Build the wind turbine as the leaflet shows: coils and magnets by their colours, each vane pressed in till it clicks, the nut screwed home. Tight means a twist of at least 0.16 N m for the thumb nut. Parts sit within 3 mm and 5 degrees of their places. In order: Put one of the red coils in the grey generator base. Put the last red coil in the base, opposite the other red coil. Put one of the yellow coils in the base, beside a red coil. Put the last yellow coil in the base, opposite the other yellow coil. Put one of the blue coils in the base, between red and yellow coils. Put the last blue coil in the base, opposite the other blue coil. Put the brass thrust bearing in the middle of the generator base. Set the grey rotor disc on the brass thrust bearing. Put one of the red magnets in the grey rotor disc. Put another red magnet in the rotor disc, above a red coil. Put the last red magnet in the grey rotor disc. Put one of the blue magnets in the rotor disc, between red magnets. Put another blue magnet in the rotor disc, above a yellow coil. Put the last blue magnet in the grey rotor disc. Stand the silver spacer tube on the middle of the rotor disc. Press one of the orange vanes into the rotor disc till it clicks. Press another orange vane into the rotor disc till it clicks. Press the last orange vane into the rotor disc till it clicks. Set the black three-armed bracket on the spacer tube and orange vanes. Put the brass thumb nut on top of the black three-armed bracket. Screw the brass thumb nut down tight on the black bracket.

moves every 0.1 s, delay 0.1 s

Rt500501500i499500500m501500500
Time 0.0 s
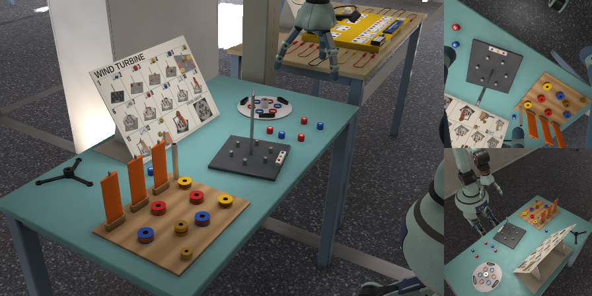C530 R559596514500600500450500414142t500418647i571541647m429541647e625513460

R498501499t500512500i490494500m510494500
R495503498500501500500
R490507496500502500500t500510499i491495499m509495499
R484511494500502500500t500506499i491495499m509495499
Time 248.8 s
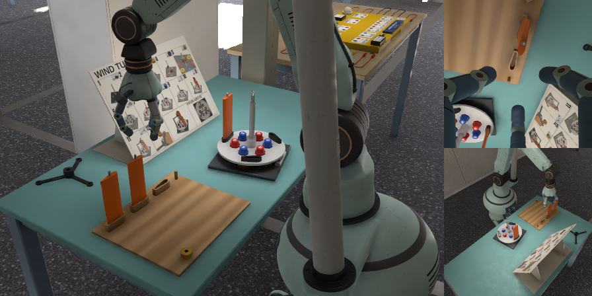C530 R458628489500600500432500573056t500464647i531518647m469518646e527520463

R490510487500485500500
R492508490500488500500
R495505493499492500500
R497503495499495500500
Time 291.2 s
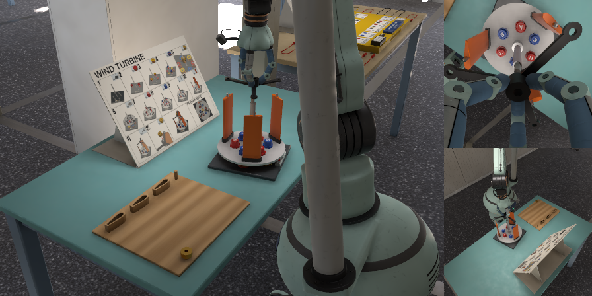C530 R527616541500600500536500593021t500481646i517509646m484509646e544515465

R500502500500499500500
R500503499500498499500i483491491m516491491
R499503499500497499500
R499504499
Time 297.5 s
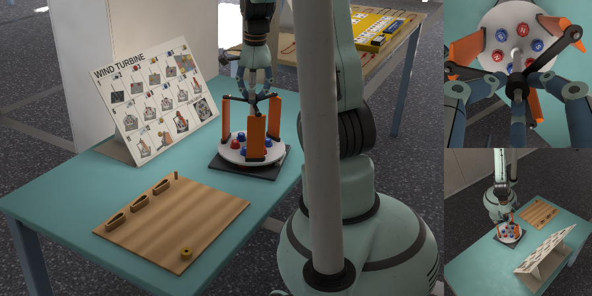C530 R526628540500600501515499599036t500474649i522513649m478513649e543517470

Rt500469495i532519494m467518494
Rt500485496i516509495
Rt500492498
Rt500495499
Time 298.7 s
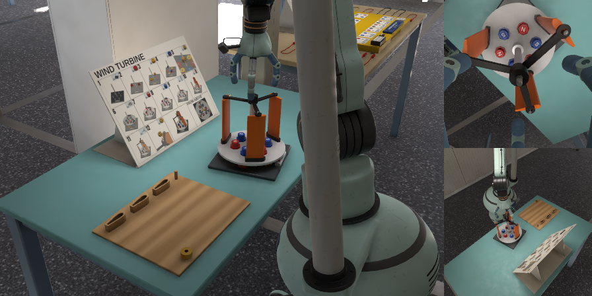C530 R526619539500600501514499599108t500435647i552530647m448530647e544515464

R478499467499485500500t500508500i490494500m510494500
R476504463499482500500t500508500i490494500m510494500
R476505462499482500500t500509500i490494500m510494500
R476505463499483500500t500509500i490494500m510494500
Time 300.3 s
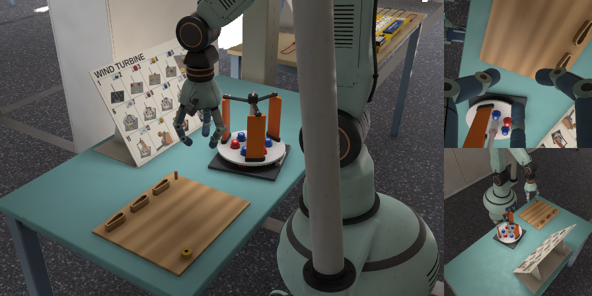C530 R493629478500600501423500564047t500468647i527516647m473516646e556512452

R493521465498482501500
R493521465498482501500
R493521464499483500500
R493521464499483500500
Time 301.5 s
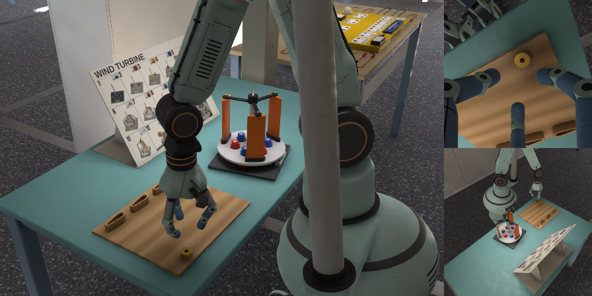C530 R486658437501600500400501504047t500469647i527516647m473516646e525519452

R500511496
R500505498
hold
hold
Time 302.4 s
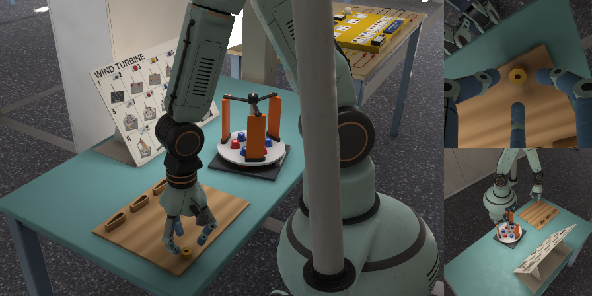C530 R485665435500600500400500504047t500469647i527516647m473516646e517523449

R500514500
R500514500
R500511500
R500507500
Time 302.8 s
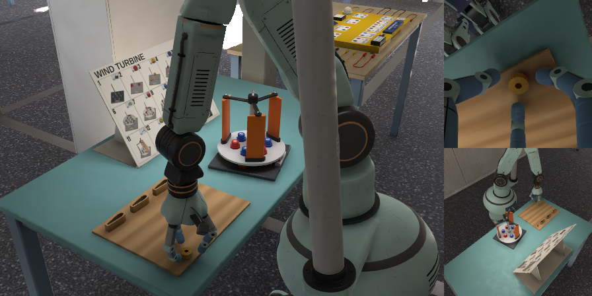C530 R486671435500600500400500504047t500469647i527516647m473516646e511526448

R500505500
hold
hold
hold
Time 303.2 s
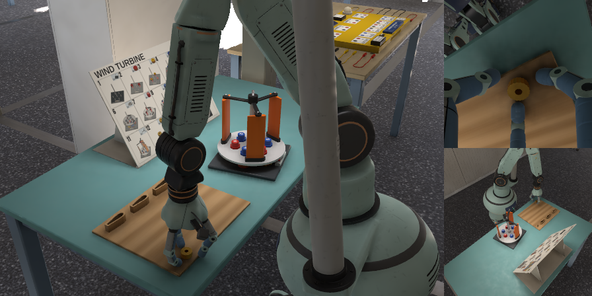C530 R486674435500600500400500504047t500469647i527516647m473516646e508528448

Rt500505500i496498500m504498500
hold
Rt500505500i496498500m504498500
Rt500505500i496498500m504498500
Rt500505500i496498500m504498500
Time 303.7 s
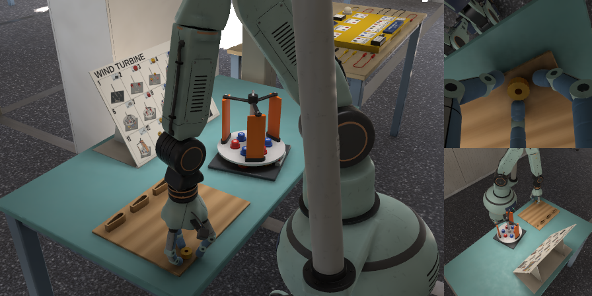C530 R486673435500600500400500504037t500474647i524514647m477513646e509528448

Rt500505500i496497500m504498500
Rt500505500i496497500m504497500
Rt500505500i496497500m504497500
Rt500505500i496498500m504497500
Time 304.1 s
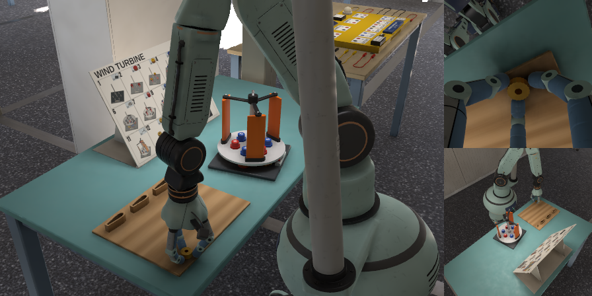C530 R486673435500600500400500504026t500481647i519511647m481511647e509528448

Rt500501500i495498500m502499500
Rt500503498i496498498m504498498
Rt500507496i492495495m509495495
Rt500511495i487493493m514492493
Rt500511495i487492493m514492493
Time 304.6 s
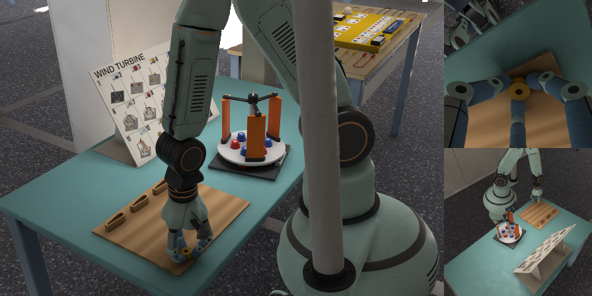C530 R486673435500600500400500504022t500482646i517509646m483510646e509528448

Rm513492493
R500498500
R500496500
R500491500
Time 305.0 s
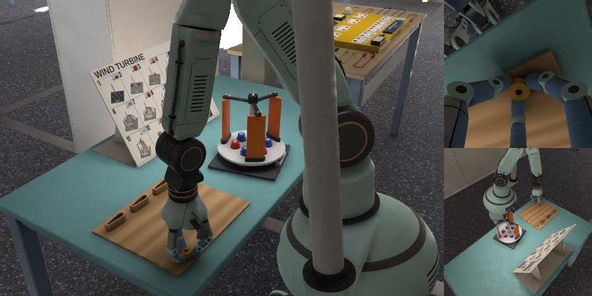C530 R486673435500600500400500504020t500483646i516509646m484510646e509528448

R501484500
R501477501
R501472505
R503470511500497500500
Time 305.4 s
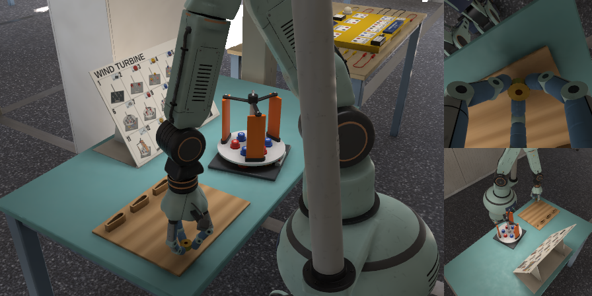C530 R486666435500600500400500504020t500483646i516509646m484510646e516523449

R505472519500491500500
R505474525500487500500i487494493m512491493
R505473528500486500500
R506472529501486499500
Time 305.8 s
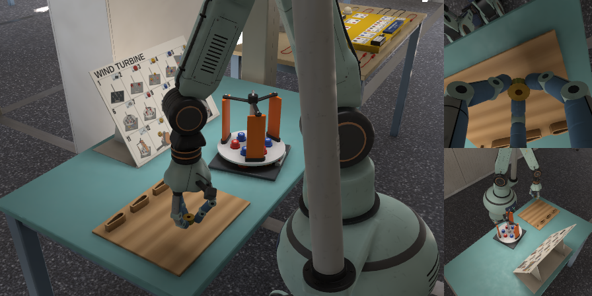C530 R488654443499600499400499492020t500483646i516509646m484510646e532517454

R506471531501486499500
R505472531501487500500i489493494
R505473530501487500500
R506473530501486499500
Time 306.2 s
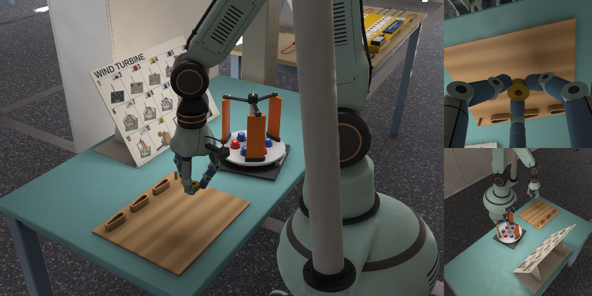C530 R490641456500600499404499472020t500483646i515509646m483509646e548513456

R506473531501487499500
R506473531501487500500
R507473531501486500500
R509474532501486499500
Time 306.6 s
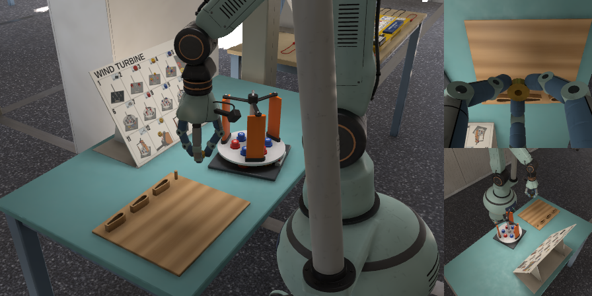C530 R493629469499600499412499453020t500483646i516509646m483509646e559512452

R510477534501486499500
R512482536501485499500
R514486536501485499500
R515490537501485500500
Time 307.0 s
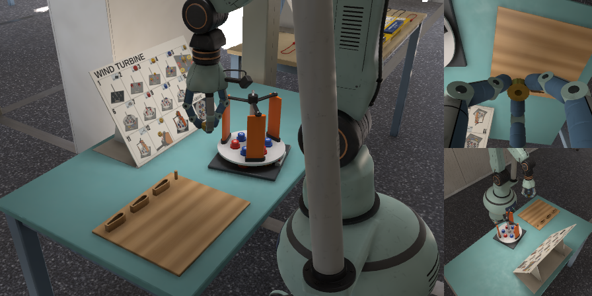C530 R497619484500600499424499435020t500483646i516509646m483509646e562512447

R518494538501485500500
R519496538501485499500
R519498538501485499500
R519498539502485499500
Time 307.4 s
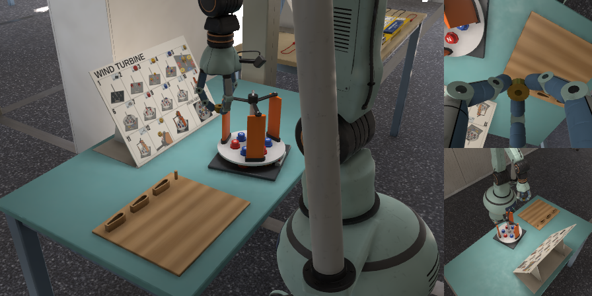C530 R505616499499600499441499419020t500483646i516509646m483509646e558512444

R520498539502485499500
R520497538501485499500
R520497538501485499500
R521498538501485499500
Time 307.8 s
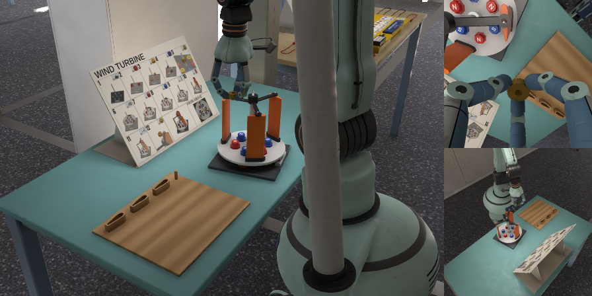C530 R513615516500600499461499408020t500483646i516509646m483509646e551513448

R520498538501485499500
R518499535501486499500
R516500531501487500500i489494495m513490493
R514504525501491500500
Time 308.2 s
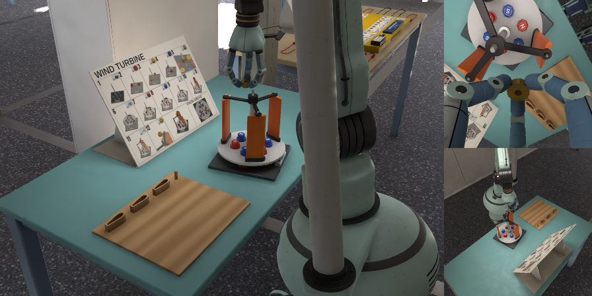C530 R521613531500600499483499402020t500483646i516508645m483509646e546514457

R510510517
R507512511
R504509507
R502505504
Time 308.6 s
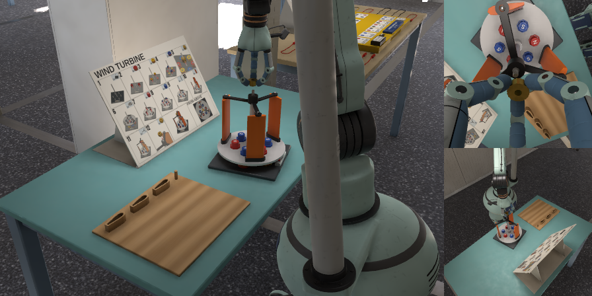C530 R526617540500600500491500400020t500483646i515509646m483509646e544515464

hold
hold
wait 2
R500501500
R500502499
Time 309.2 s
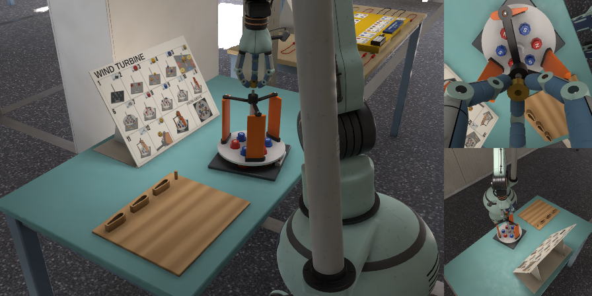C530 R527618541500600500490500400020t500483646i515509646m483509646e544515465

R499502499
R499502499
R500503499
R500503500
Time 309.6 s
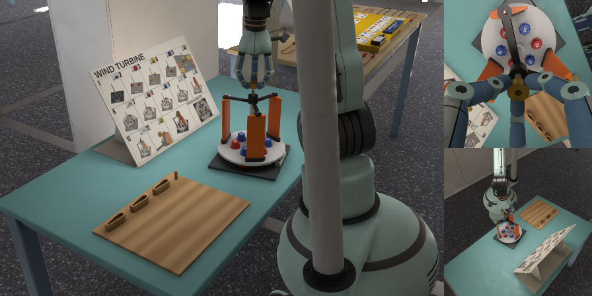C530 R526619541500600500490500400020t500483646i515509646m483509646e544515466

R500502500t499511495i490493495
R500502500
R500502500
R500503500
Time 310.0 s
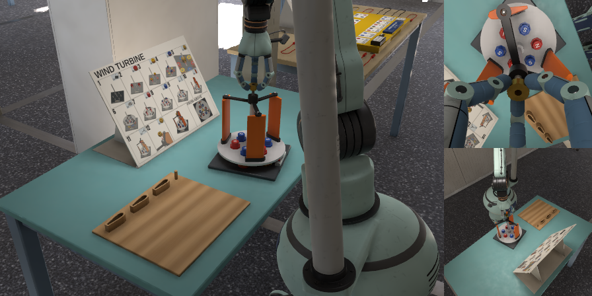C530 R526620540500600500490500400020t500483646i516508646m483509646e544516466

R500503500
R500503500
R500502500
R500502500
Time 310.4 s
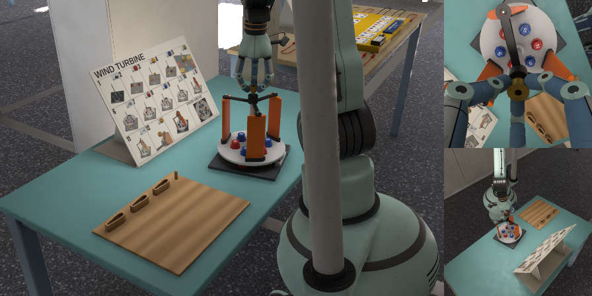C530 R526621541500600500490500400020t500483646i516508646m483509646e544516467

R500502500
R500502500
R500502500
R500502500t499511495i490494495m513490492
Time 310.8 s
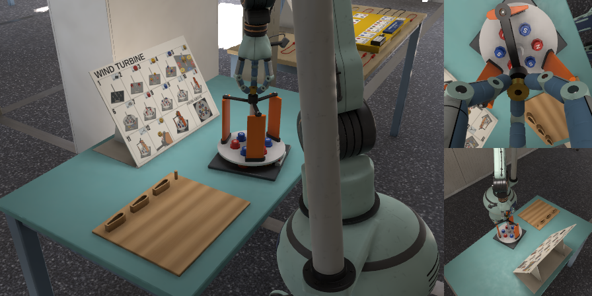C530 R526622541500600500490500400020t500483646i516508646m483509646e544516467

R500502500
R500500500
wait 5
R500500500500506500500
R500500500500516500500
R500500500500530500500t499511495i490495496
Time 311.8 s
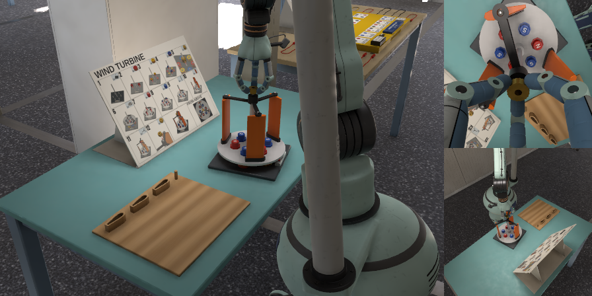C530 R526623541500600500484500401020t500483646i516508646m484509646e544516467

R500501500500544500500
R500501500500551500500
R500500500499554500500
R500500500499554500500
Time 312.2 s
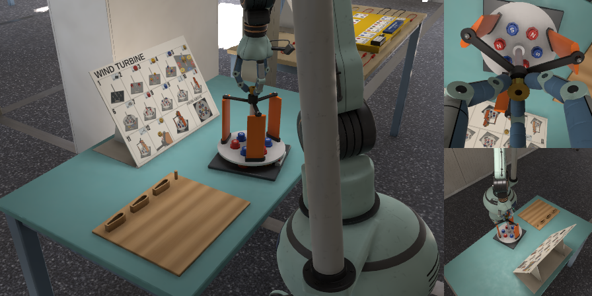C530 R526623540500600500426500433020t500483646i516508646m484509646e544516467

R500501500500553500500
R500501500500554500500
R500501500500554500500
R500500500500555500500
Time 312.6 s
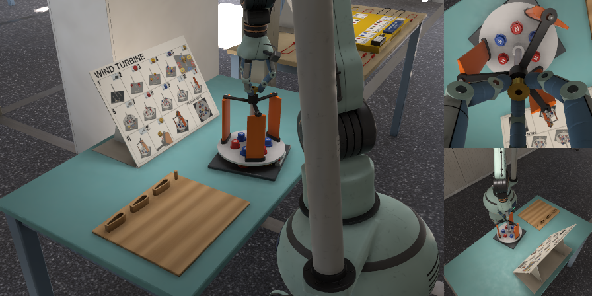C530 R527623540500600500400500507020t500483646i517508646m484509646e543516467

R500500500500555500500
R500501500500554500500t499511495i489496495m512489493
R500501501500553500500
R501501501500554500500
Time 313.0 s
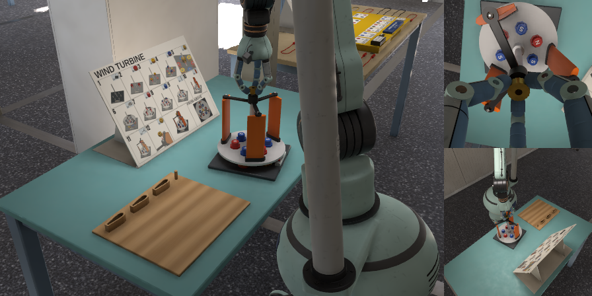C530 R526623540500600500438500579020t500483646i517508646m484509646e543516467

R501500501500554500500
R500500501500554500500
R500501501501554500500
R501501501501553500500i488497495m511489493
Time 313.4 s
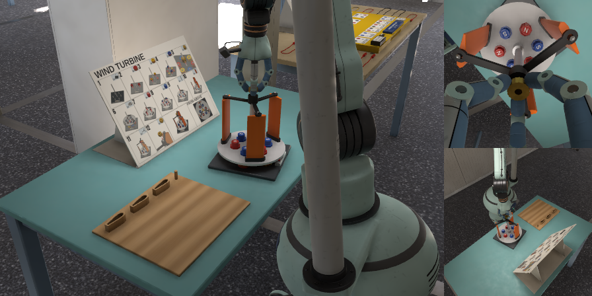C530 R526623540500600500515500599020t500482646i517507646m484509646e543516468

R501500500500554500500
R501501501500554500500
R501501501500554500500
R501500500500554500500
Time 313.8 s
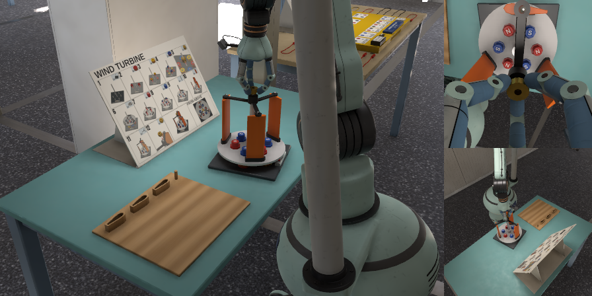C530 R526623540500600500582500557020t500482646i516507646m484508646e543516467

R501500500500555500500
R501501500500554500500
R501501500500554500500
R501500500500551500500
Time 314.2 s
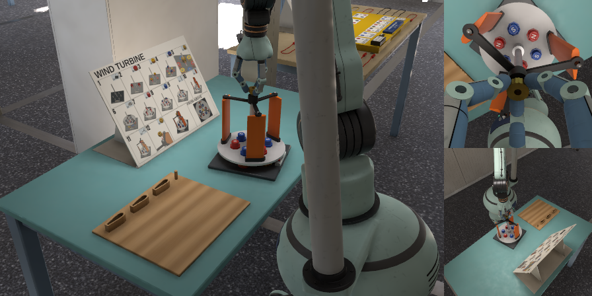C530 R526623540500600500598500478020t500482646i516508646m484508646e544516467

R501500500500545499500
R501501500500536499500
R501501500500527500500
R501501500500517500500
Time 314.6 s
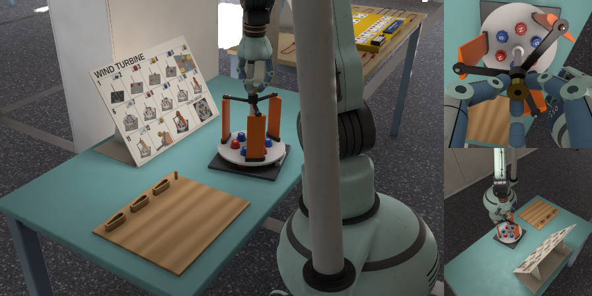C530 R526623540500600500566500425020t500482646i516508646m483508646e543516467

R501501500500507500500
hold
hold
R500500500500500500500
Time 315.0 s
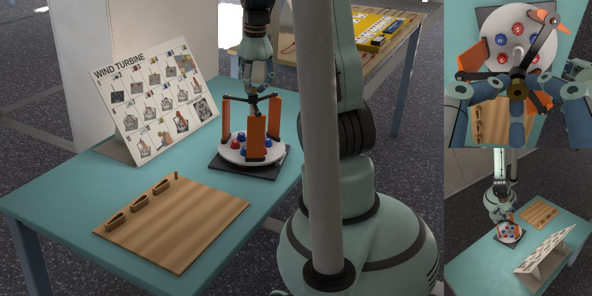C530 R526623541500600500558500418020t500482646i515508646m483508646e543516467

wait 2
Rt499512495i491496496m512491494
Rt500507497i495497497m508495496
Rt500501500i499500500m501499500
Rt500498500i501501500m499501500
Rt500496500i503502500m497501500
Rt500494500i505503500m496502500
Rt500495500m496503500
Rm498502500
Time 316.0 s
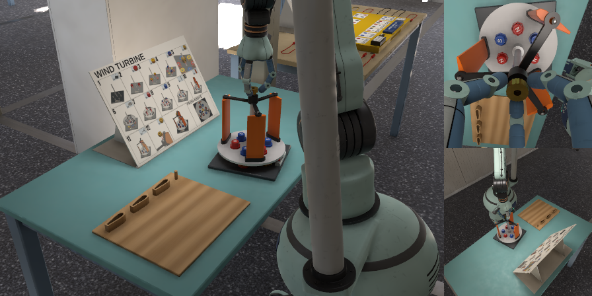C530 R526623541500600500558500418030t500477647i519511646m479510646e543516467

Rm500502500
Ri501501500
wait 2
R500499500
R500499500500498500500
R500499500500488500500
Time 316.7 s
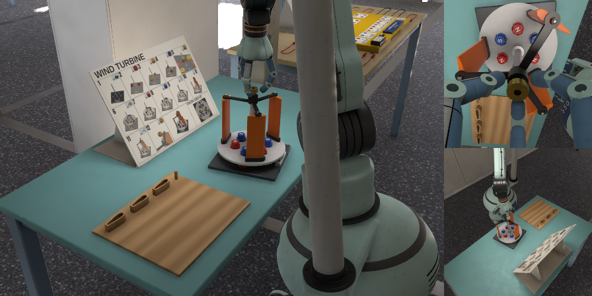C530 R526623541500600500558500419034t500475647i522512646m478512646e543516467

R500500500500476500500
R500500500500462500500
R500500500500452500500
R500500500500448500500
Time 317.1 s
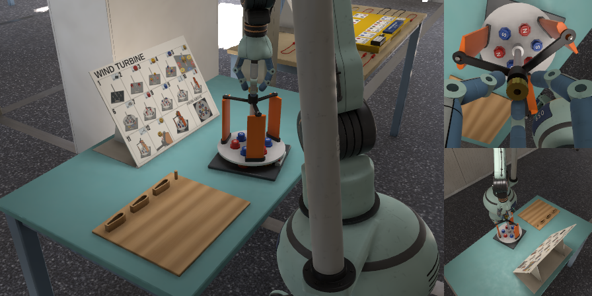C530 R526623541500600500587500451034t500475647i522513646m478513646e544516467

R500500500500447500500
R500500500500447500500
R500500500500446500500
R500500500500447500500
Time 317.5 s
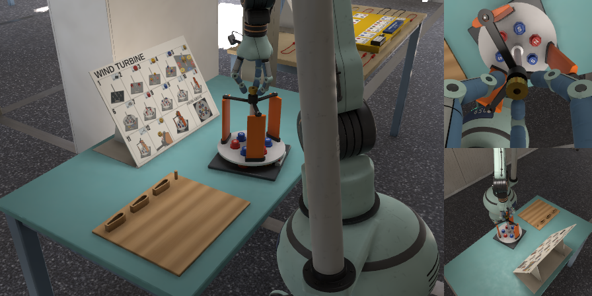C530 R526623540500600500595500530034t500475647i522513646m478513646e544516467

R500500500500447500500
R500500500500447500500
R500500500500447500500
R500500500500447500500
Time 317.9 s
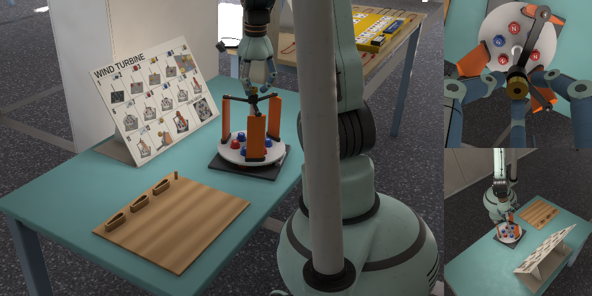C530 R527623540500600500545500589034t500475647i522513646m478513646e544516467

R500500500500447500500
R500500500500446500500
R500500500500446500500
R500500500500447500500
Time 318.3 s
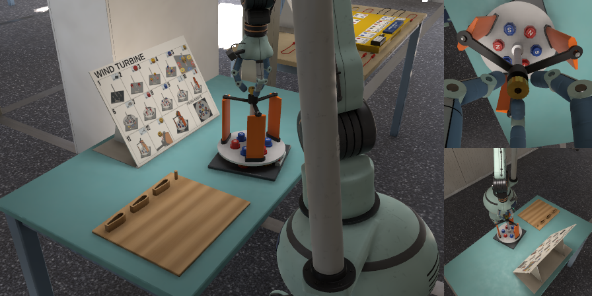C530 R527623541500600500466500594034t500475647i522513646m478513646e544516467

R500500500500447499500
R500500500500447499500
R500500500500446500500
R500500500500446500500
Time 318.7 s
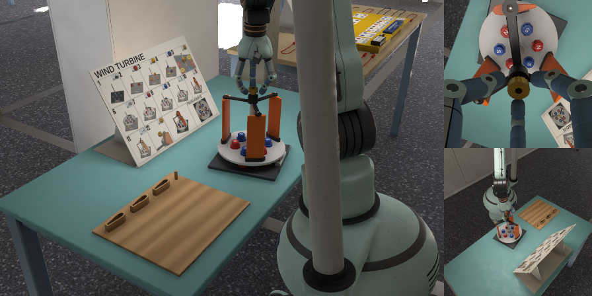C530 R526623541500600500408500540034t500475647i522513646m478513646e543516467

R500500500500447500500
R500500500500447500500
R500500500500447500500
R500500500500447500500
